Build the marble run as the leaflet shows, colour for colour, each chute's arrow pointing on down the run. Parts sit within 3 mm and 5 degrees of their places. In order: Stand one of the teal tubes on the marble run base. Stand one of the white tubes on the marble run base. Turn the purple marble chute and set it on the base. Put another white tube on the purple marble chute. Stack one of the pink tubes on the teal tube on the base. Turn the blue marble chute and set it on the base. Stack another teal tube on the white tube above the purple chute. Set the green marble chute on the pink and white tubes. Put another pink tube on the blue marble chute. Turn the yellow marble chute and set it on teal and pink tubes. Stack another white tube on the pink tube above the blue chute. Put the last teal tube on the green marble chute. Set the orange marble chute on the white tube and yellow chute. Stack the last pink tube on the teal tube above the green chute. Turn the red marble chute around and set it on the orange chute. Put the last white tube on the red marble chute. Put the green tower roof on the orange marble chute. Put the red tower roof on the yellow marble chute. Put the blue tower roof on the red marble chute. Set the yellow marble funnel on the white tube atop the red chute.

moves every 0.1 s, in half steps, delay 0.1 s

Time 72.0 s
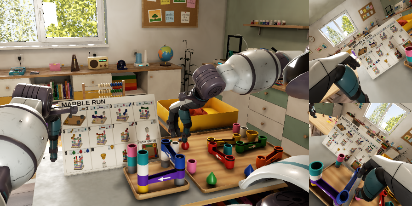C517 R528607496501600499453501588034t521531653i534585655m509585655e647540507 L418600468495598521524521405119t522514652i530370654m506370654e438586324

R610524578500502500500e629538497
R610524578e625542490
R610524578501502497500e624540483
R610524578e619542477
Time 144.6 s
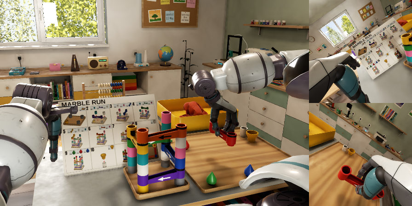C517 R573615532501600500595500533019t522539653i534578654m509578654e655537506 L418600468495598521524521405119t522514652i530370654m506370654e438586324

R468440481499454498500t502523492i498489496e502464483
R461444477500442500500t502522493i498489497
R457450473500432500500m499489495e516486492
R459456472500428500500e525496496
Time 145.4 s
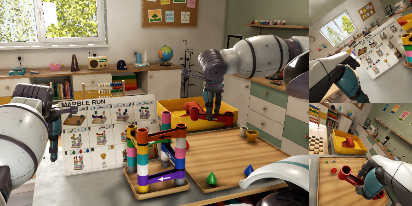C517 R558595523502600500538500592019t522538653i533578655m509578654e659528501 L418600468495598520524521405119t522514652i530370654m506370654e438586324

R460472475498426501500i499489497e541560524
R462474479498426501500i499490497e537576528
R462474479499426503500t501520494m499490496e534558518
R461474477499424503500t501519494i498491497e534540509
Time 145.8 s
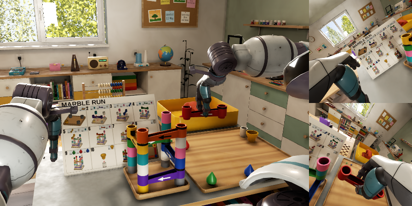C517 R550590518503600500487501599019t522538653i534578655m509578655e666536504 L418600468495598520524521405119t522514652i530370654m506370654e438586324

R463472476499424503500t501518494e531526504
R462474474499424503500m499491496e525528505
R461474477497426504500i499491497e516526505
R460474478496426502500e506526508
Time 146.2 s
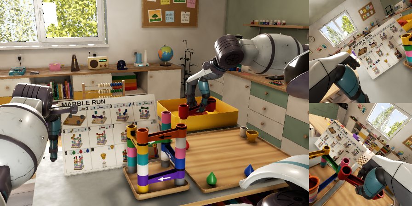C517 R542584513502600501439501579020t521538653i533578654m509578654e671542506 L418600468495598521524521405119t522514652i530370654m506370654e438586324

R460472478496426502500t502521494i499490497m499490496e494526510
R458470475498426501500t502522493m499489495e481524512
R457472473498426501500e469526514
R454470472496426502500e456528516
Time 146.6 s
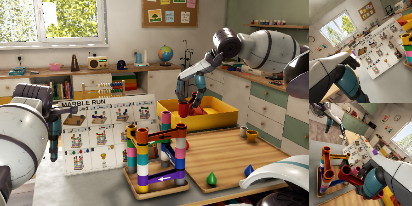C517 R534578508502600501408502539019t521538653i533578654m508578654e670547507 L418600468495598520524521405119t522514652i530370654m506370654e438586324

R450472472496428502500i499489497e443526516
R446474469496432502500e429522514
R445480468498438501500
R450490467497448499500
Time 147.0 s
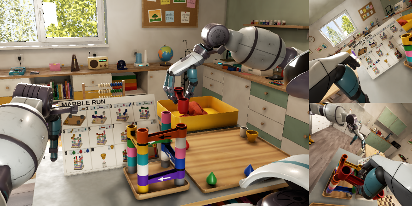C517 R524573502501600500400501491019t521538653i534578654m508578654e659551510 L418600468495598520524521405119t522514652i530370654m506370654e438586324

R463506476497464499500
R477518487498478501500
hold
R499506498
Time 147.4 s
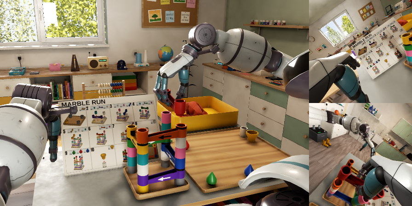C517 R517574498501600500405501468019t521538653i534578654m508578654e647555512 L418600468495598520524521405119t522514652i530370654m506370654e438586324

Rt502521494i498490497m500490496
hold
hold
R506518504499498498500
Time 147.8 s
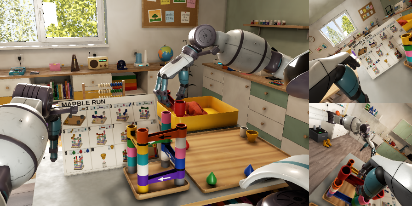C517 R517574498501600500405500468019t521538653i533578655m509578654e647556512 L418600468495598520524521405119t522514652i530370654m506370654e438586324

R510536506t501520494e515516503
R510544506498498501500e516524505
R504536503t501519494i499491497m499491496e509520504
R500528500e506516504
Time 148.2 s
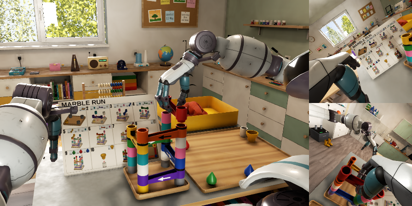C517 R519581498500600499406500467019t521538653i533578654m509578654e648559512 L418600468495598520524521405119t522514652i530370654m506370654e438586324

R499518498e503506501
R500512500t502519494
R500512500
R500510500
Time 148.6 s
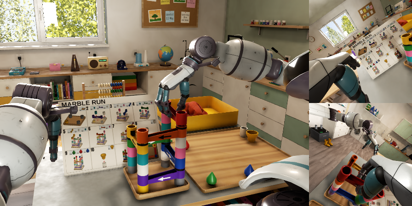C517 R518584498501600499406500467020t521538653i533578654m508578654e649561513 L418600468495598521524521405119t522514652i530370654m506370654e438586324

R500510500
hold
Rt502520494i499490497m500490496
hold
Rt502521493
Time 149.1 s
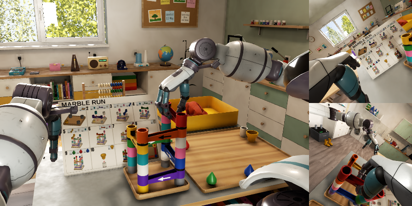C517 R519586498500600499406500467019t521538653i533578654m508578654e650562513 L418600468495598520524521405119t522514652i530370654m506370654e438586324

hold
Rt501511497i499495498m500495498
Rt500499500i500499500m500499500
Ri500501500m500501500
hold
Rt500500499i500501500m500501500
Rt500499500i500501500m500501500
R500492500t500495500i500505500m500505500
R500472500t500494501i500506500m500506500
R503450501t500497500i500504500m500503500
